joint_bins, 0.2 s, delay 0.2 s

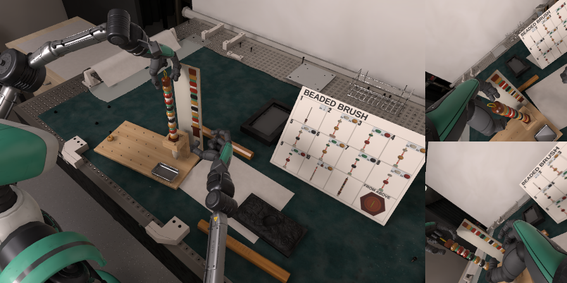R joints 59 76 -41 117 -47 13 -139, 568 -154 1075, 13 99 0, 99 -13 0, 28, tips 16 17 107, 16 77 108, 6 44 74, -10 40 66, -22 39 60. L joints 140 15 -89 68 89 -90 53, 593 10 1175, 0 -1 -100, -100 0 0, 45, tips 15 -17 125, 23 -77 126, 6 -77 125, -10 -40 66, -22 -39 60. Torso joints 155. Base. Camera 116 -598 1706, 52 47 -72, 66 -75 -1

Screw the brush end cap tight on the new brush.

120 126 131 127 132 128 120 75 128 128 128 128 128 128 128 128 128 128 128 128 128 128 128 125 118 125 119 121 114 151 118 128 128 128 128 128 128 128 128 128 128 128 128 128 128 128 133 128 128 128
